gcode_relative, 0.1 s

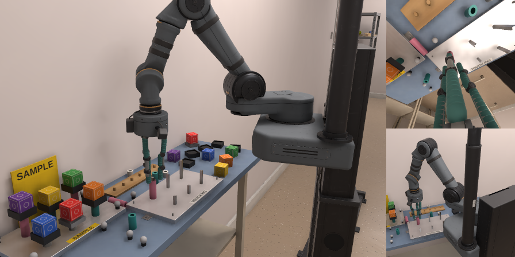R 446 216 90, 0 1 -100, -6 -100 -1, 32. Base. Camera 46 1133 543, 27 -92 -29, -96 -28 0

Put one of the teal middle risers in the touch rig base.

G91 G1 X0.3 Y15.6 Z10.0 A-0.1 B0.0 C0.4 S33.6
